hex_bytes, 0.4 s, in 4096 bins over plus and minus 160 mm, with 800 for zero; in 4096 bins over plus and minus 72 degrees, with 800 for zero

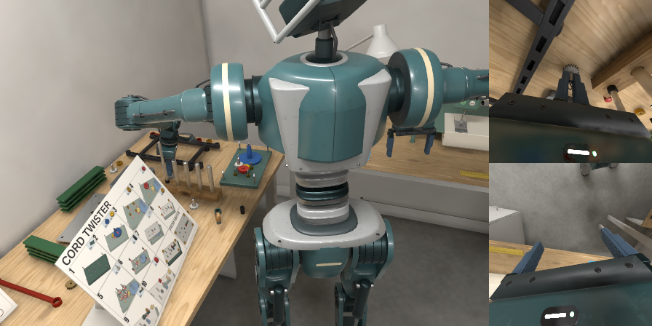R 475 720 1103, 0 100 0, -100 0 -2, 110. L -345 840 1253, -17 98 -1, 4 0 -100, 9. Base. Camera 869, -4 55 83, 100 7 0

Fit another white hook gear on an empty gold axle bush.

8008008008008008000007CF7F970E800800800F0B800800800
